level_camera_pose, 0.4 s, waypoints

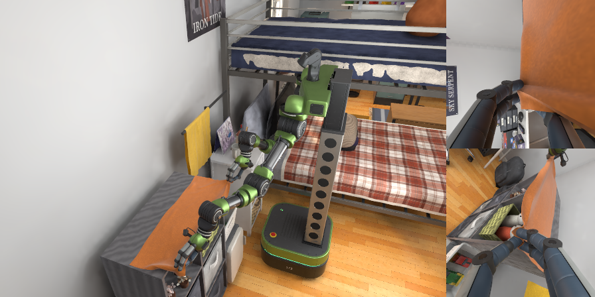R 6 1016 1274, -59 54 -60, -54 -81 -20, 0, tips 0 -6 146, 12 1 147, -12 3 147. L -199 1013 746, -62 34 -71, 23 94 25, 0, tips 0 4 146, 12 -4 147, -12 -3 147. Camera 1985, -2 54 84, 100 3 0
R502754569441554440446419480000t500500500i500500500m500500500 L450753437438534429523594525000t500500500i500500500m500500500

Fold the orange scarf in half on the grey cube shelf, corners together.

R498744571443552437440421488000t500533477i500474483m500472483 L447743438437533430534593512000t500467477i500527484m500527484
